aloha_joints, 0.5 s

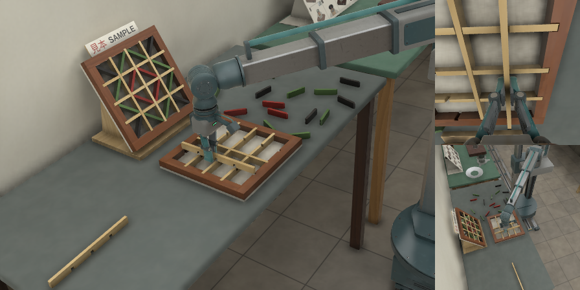R joints 41 84 172 181 0 -84 -132, 659 -531 38, 0 0 -100, 100 1 0, 6. Torso joints 646. Camera 1592 309 910, -63 -54 -56, -61 79 -9
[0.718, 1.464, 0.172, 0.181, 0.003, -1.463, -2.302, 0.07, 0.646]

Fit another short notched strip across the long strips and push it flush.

[0.717, 1.464, 0.172, 0.181, -0.001, -1.469, -2.292, 0.22, 0.646]
